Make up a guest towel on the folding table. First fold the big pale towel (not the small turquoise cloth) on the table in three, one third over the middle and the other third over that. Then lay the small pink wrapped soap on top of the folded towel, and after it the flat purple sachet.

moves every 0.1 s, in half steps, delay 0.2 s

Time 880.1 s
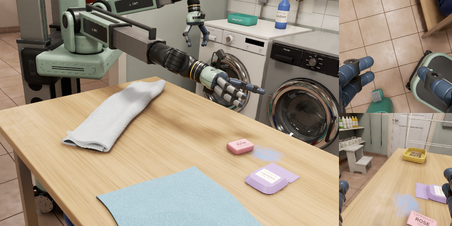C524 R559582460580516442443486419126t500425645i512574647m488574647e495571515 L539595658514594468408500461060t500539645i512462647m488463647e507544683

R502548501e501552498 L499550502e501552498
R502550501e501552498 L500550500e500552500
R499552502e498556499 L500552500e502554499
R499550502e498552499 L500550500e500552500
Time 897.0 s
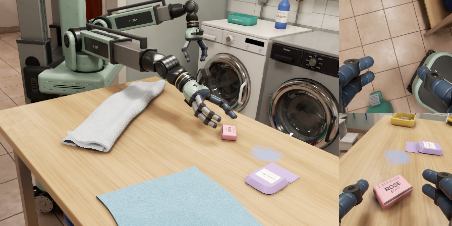C524 R545600466561536430429486431075t500454645i512545646m488545647e493578530 L539611658514594468408500461060t500539645i512462647m488463647e507561683

R517498512490568499500
R519500512485574500500
R522504511484578499500
R523516507482578499500
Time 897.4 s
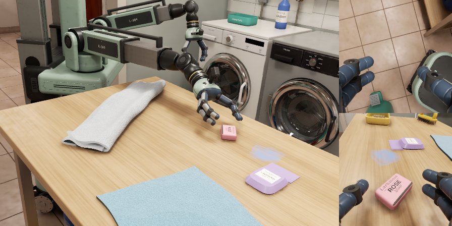C524 R547600468535535413411484458075t500454645i512545646m488545647e510580538 L539611658514594468408500461060t500539645i512462647m488463647e507561683

R520528504484570499500
R513534500487550500500
R506534495
R501522496
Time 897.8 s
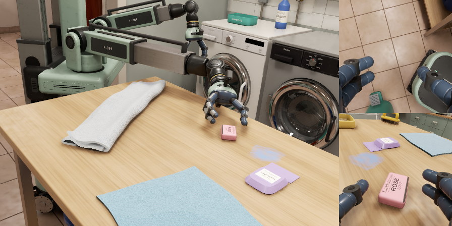C524 R550603469499527404402483497075t500454645i512545646m488545647e532587541 L539611658514594468408500461060t500539645i512462647m488463647e507561683

R499512498498506499500
hold
hold
hold
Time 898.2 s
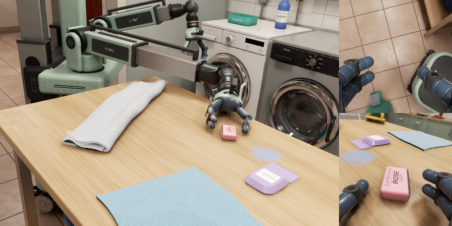C524 R550607468490525404402482505075t500454645i512545646m488545647e535591540 L539611658514594468408500461060t500539645i512462647m488463647e507561683

R500498500t500502500i500497500m500498500
Rt500512500i500488500m500488500
Rt500512500i500488500
Rt500512500i500488500m500488500
Rt500512500i500488500m500488500
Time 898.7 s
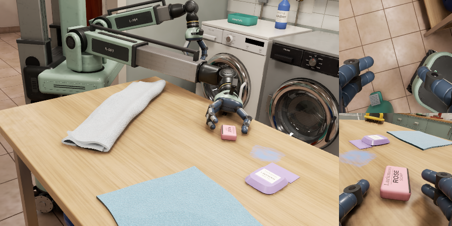C524 R550607468490524404402483506062t500460645i512539647m488540647e535591540 L539611658514594468408500461060t500539645i512462647m488463647e507561683

Rt500512500i500488500m500488500
Rt500512500i500489500m500488500
Rt500503499i500498499m500497499
Rt500508497i500497498m500492497
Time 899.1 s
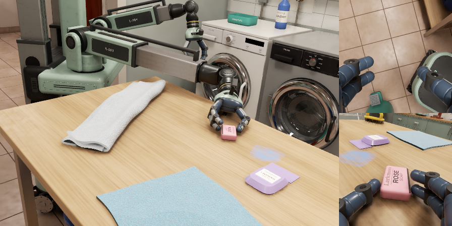C524 R550607468490525404402483506036t500473646i512525647m488528647e535591540 L539611658514594468408500461060t500539645i512462647m488463647e507561683

Rt500513494i500494497m500487495
Rt500514495i500493498m500486496
Rt500515495i500492498m500483495
Rt500513496i500495499m500482495
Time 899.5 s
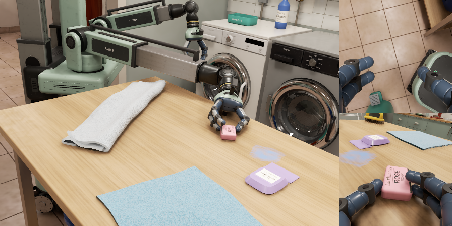C524 R550607468490525404402483506031t500476644i512519644m488529647e535591540 L539611658514594468408500461060t500539645i512462647m488463647e507561683

Rm500481495
hold
hold
R506492495500492500500
R512488487500484500500
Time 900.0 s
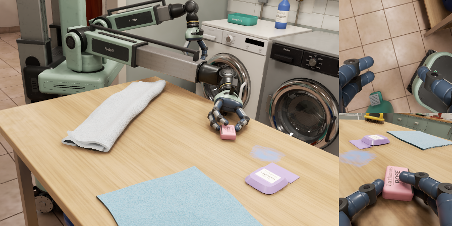C524 R550607468490525404402483506027t500477644i512513643m488529647e535591540 L539611658514594468408500461060t500539645i512462647m488463647e507561683

R517484480500474500500
R520486475500468500500
R523488472500464500500
R524492470500462500500
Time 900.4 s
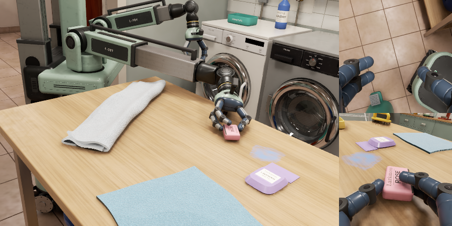C524 R553606465501525403402483495027t500477644i512513643m488529647e531589538 L539611658514594468408500461060t500539645i512462647m488463647e507561683

R524494470500462500500
R523496472500460500500
R522498469500460500500
R522498469500460500500
